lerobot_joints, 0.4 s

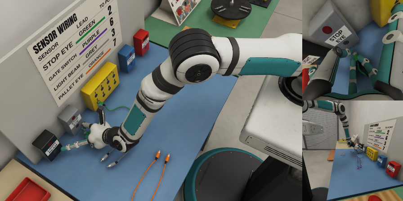R joints -38 73 86 52 -40 160, 687 329 37, 82 0 -57, -57 0 -82, 22, tips 0 -14 147, 112 -37 130, 11 18 150, -12 17 149, -112 -36 130. Torso joints 830. Base. Camera 207 618 958, 30 -49 -82, -86 -51 -1
{"j1.pos": -38.0, "j2.pos": 72.7, "j3.pos": 86.0, "j4.pos": 52.1, "j5.pos": -40.2, "j6.pos": 159.6, "grip.pos": 14, "thumb_x.pos": 0.0, "thumb_y.pos": -14.4, "thumb_z.pos": 146.6, "index_x.pos": 112.4, "index_y.pos": -36.9, "index_z.pos": 129.5, "middle_x.pos": 11.2, "middle_y.pos": 18.3, "middle_z.pos": 149.5, "ring_x.pos": -11.8, "ring_y.pos": 17.5, "ring_z.pos": 149.4, "little_x.pos": -112.4, "little_y.pos": -36.5, "little_z.pos": 129.6, "t1.pos": 829.8, "forward.pos": 0.0, "left.pos": 0.0, "turn_left.pos": 0.0}

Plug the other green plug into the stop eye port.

{"j1.pos": -37.7, "j2.pos": 70.2, "j3.pos": 87.9, "j4.pos": 51.7, "j5.pos": -39.3, "j6.pos": 159.4, "grip.pos": 3, "thumb_x.pos": 0.0, "thumb_y.pos": -14.4, "thumb_z.pos": 146.5, "index_x.pos": 112.5, "index_y.pos": -37.0, "index_z.pos": 129.4, "middle_x.pos": -3.3, "middle_y.pos": 11.5, "middle_z.pos": 142.5, "ring_x.pos": 3.4, "ring_y.pos": 11.7, "ring_z.pos": 142.8, "little_x.pos": -112.8, "little_y.pos": -36.5, "little_z.pos": 129.4, "t1.pos": 830.0, "forward.pos": 0.0, "left.pos": 0.0, "turn_left.pos": 0.0}
